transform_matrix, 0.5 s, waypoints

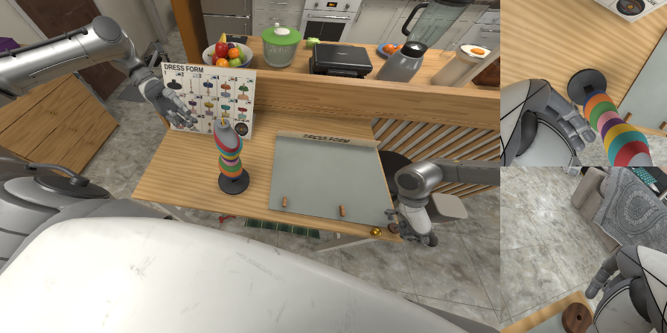R 401 -441 28, 0 0 -100, -76 -65 0, 30, tips 14 19 122, 17 83 124, 7 47 80, -11 43 71. L 431 314 300, -35 -93 -10, -7 -8 99, 27, tips 14 -24 135, 25 -68 137, 7 -66 137, -11 -43 72. Base. Camera 120 22 655, 49 16 -86, 31 -95 0
right matrix: 0.649 -0.761 0.003 0.401 -0.761 -0.649 0.002 -0.441 0.000 -0.004 -1.000 0.028; gripper: 0.030; thumb: 0.014 0.019 0.122; index: 0.017 0.083 0.124; middle: 0.007 0.047 0.080; ring: -0.011 0.043 0.071
left matrix: 0.936 -0.072 -0.346 0.431 -0.351 -0.082 -0.933 0.314 0.039 0.994 -0.102 0.300; gripper: 0.027; thumb: 0.014 -0.024 0.135; index: 0.025 -0.068 0.137; middle: 0.007 -0.066 0.137; ring: -0.011 -0.043 0.072
base: 0.000 0.000 0.000

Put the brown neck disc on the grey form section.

right matrix: 0.656 -0.755 -0.003 0.398 -0.755 -0.656 -0.008 -0.441 0.004 0.007 -1.000 0.017; thumb: 0.014 0.019 0.123; index: 0.017 0.083 0.123
left matrix: 0.936 -0.071 -0.346 0.432 -0.351 -0.081 -0.933 0.314 0.039 0.994 -0.101 0.300; index: 0.025 -0.067 0.137; middle: 0.006 -0.066 0.137
